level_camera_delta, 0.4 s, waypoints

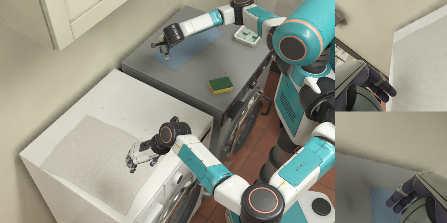R -20 1113 1297, 1 100 1, -26 -1 96, 42, tips 15 19 122, 22 76 122, 4 76 122, -13 76 120, -28 78 107. L -85 1032 656, 0 100 0, 99 0 -11, 40, tips 16 -20 122, 21 -75 123, 4 -75 123, -12 -77 120, -28 -78 107. Camera 1207, 0 76 65, 100 0 0

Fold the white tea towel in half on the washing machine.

R464500406499476501501t500500500m499500500r500499500l500500500 L490517485500508500502t500501500i500499500m500498500r500501500l501502501
